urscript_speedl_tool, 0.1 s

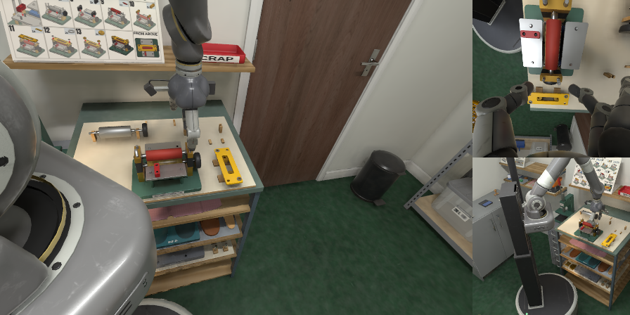R -81 399 533, 0 100 0, -29 0 96, 68, tips 0 -46 176, 30 124 157, 0 44 178, -30 124 157. Base. Camera 1374, 9 66 74, 99 -13 0

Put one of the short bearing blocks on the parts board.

speedl(in_tool([0.000, 0.000, 0.000, 0.00, 0.00, 0.00]), a=5)
rq_move(141)
set_thumb([0.000, 0.000, 0.000])
set_index([0.000, 0.000, 0.000])
set_middle([0.000, 0.000, 0.000])
set_ring([0.000, 0.000, 0.000])
set_base([0.000, 0.000, 0.00])
